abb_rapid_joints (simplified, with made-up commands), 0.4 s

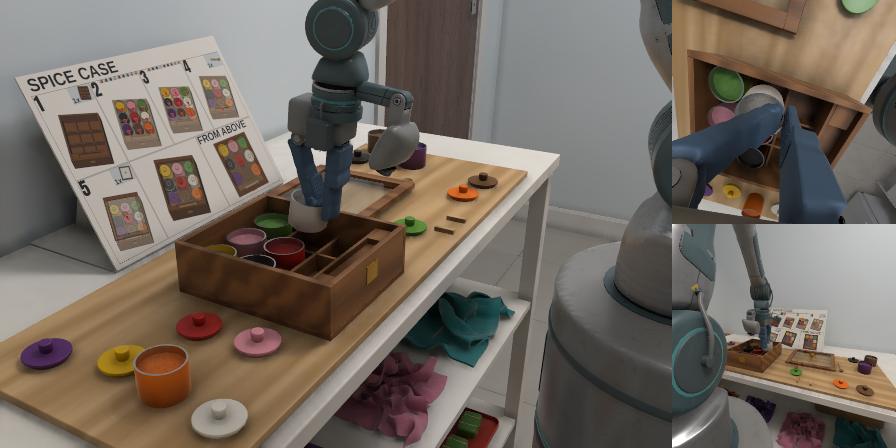R joints -24 16 123 -2 35 -77, 443 182 903, 10 2 -100, -97 -23 -10, 4. Torso joints 107. Base. Camera -175 806 1270, 63 -66 -41, -72 -69 0
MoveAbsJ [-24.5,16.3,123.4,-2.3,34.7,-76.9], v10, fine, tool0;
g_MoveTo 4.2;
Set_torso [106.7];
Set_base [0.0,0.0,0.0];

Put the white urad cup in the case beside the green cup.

MoveAbsJ [-23.8,18.9,123.2,-3.5,32.7,-76.6], v50, fine, tool0;
g_MoveTo 0.0;
Set_base [0.1,-0.1,0.0];
